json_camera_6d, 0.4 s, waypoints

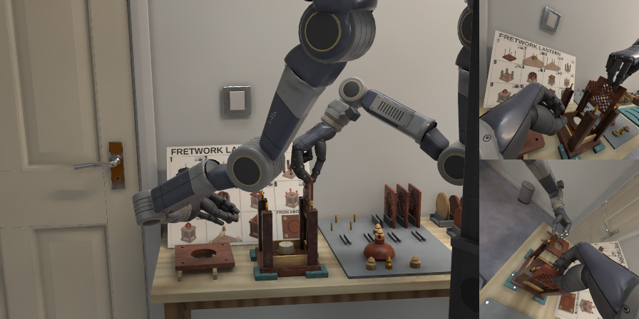R 172 44 1445, 2 98 21, -100 3 -5, 1, tips 15 38 124, 24 54 126, 7 54 125, -10 43 56, -22 41 51. L -16 136 1429, 87 43 23, 3 42 -91, 11, tips 15 -34 124, 21 -60 126, 4 -60 125, -12 -60 122, -28 -62 109. Base. Camera 581, -3 -98 -21
{"right": {"position": [0.172, 0.044, 1.445], "rotation": [0.053, 0.214, -0.975, -0.998, 0.028, -0.048], "gripper": 0.001, "thumb": [0.015, 0.038, 0.124], "index": [0.024, 0.054, 0.126], "middle": [0.007, 0.054, 0.125], "ring": [-0.010, 0.043, 0.056], "little": [-0.022, 0.041, 0.051]}, "left": {"position": [-0.016, 0.136, 1.429], "rotation": [0.483, -0.801, -0.354, 0.030, 0.419, -0.907], "gripper": 0.011, "thumb": [0.015, -0.034, 0.124], "index": [0.021, -0.060, 0.126], "middle": [0.004, -0.060, 0.125], "ring": [-0.012, -0.060, 0.122], "little": [-0.028, -0.062, 0.109]}, "base": [0.000, 0.000, 0.000]}

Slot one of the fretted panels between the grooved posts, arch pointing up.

{"right": {"position": [0.176, 0.101, 1.457], "rotation": [0.059, 0.213, -0.975, -0.998, 0.038, -0.052], "gripper": 0.000, "thumb": [0.016, 0.053, 0.119], "index": [0.022, 0.046, 0.122], "middle": [0.006, 0.048, 0.122], "ring": [-0.010, 0.043, 0.056], "little": [-0.022, 0.041, 0.051]}, "left": {"position": [-0.016, 0.136, 1.429], "rotation": [0.484, -0.800, -0.354, 0.030, 0.419, -0.907], "gripper": 0.010, "thumb": [0.015, -0.034, 0.124], "index": [0.021, -0.060, 0.126], "middle": [0.004, -0.059, 0.126], "ring": [-0.012, -0.060, 0.122], "little": [-0.028, -0.062, 0.109]}, "base": [0.000, 0.000, 0.000]}
